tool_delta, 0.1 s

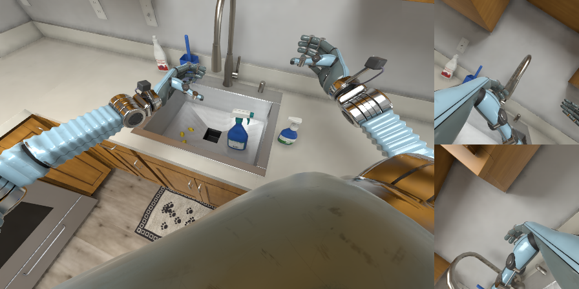R 252 242 486, -89 0 46, 46 0 89, 108, tips 16 22 126, 25 155 128, 7 155 128, -11 156 123, -28 154 104. L -57 329 452, 95 30 1, -1 6 -100, 108, tips 16 -23 126, 25 -155 127, 7 -155 127, -11 -156 122, -28 -154 104. Camera 1482, 0 85 53, 100 0 0

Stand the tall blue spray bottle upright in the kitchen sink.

done
